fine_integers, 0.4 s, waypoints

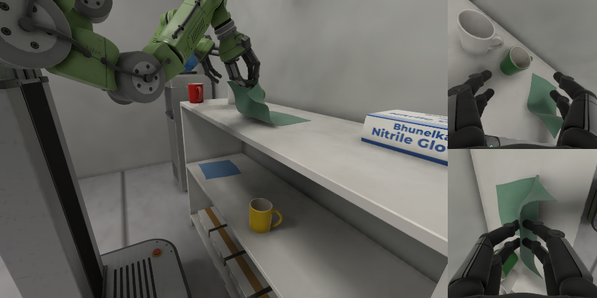R 492 -55 975, 51 0 -86, -86 0 -51, 0, tips 18 -8 148, 18 8 149, -18 6 148, -18 -7 148. L 520 179 1012, 74 -19 -64, 26 -80 54, 104, tips 18 60 147, 18 -59 147, -18 -60 147, -18 60 147. Camera 124 -648 1018, 39 85 -36, 91 -42 -2
49168,-5478,97505,-19275,19197,-5232,28,1843,-803,14807,1842,825,14854,-1842,648,14797,-1842,-698,14824,52011,17853,101219,24304,6616,10197,10351,1827,6002,14689,1842,-5948,14685,-1842,-5993,14662,-1842,5987,14654

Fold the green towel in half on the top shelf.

56670,-5445,96721,-20456,20366,-3557,21,1843,697,14007,1842,-1477,13750,-1842,-1440,13742,-1842,1482,13736,52025,17846,101209,24300,6607,10189,10422,1829,6016,14686,1842,-6032,14671,-1842,-6033,14642,-1842,6049,14634
